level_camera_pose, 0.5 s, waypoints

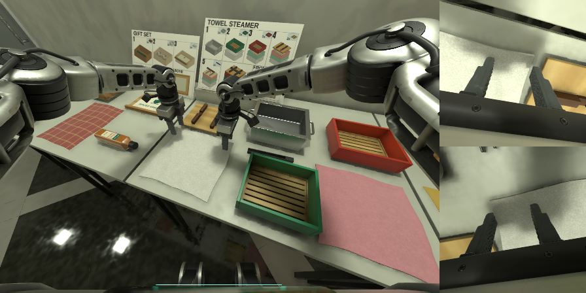R 30 410 385, 0 100 0, -33 0 -94, 50. L -178 410 467, 0 100 0, 33 0 95, 52. Base. Head 0 49. Camera 451, 0 75 66, 100 0 0
R507603346500600500467500406050 L455603367500600500533500595052 B500500500 E500500

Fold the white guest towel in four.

R508608346500600500467500406050 L456608367500600500533500594050
